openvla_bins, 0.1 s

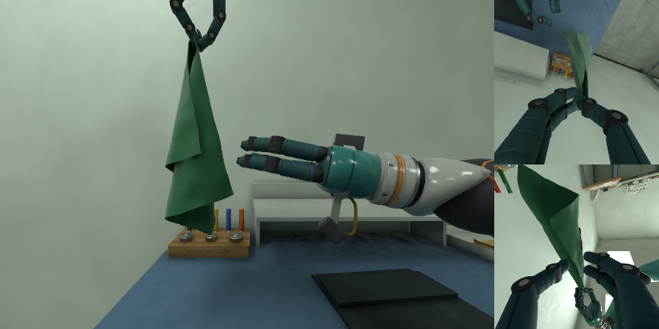R 10 -11 243, -92 -18 35, -33 -14 -93, 20, tips 0 -19 145, 12 18 147, -12 18 146. L -89 -231 303, -15 92 38, -95 -2 -31, 0, tips 0 5 145, 12 -5 148, -12 -4 147. Base. Head 0 0. Camera 1110, 0 -100 0

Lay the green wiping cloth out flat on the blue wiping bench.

119 130 127 131 126 136 40 128 128 128 128 128 128 128 128 128 128 128 128 128 128 128 0 128 128 128 128 128 128 128 128 128 128 128 128 128 128
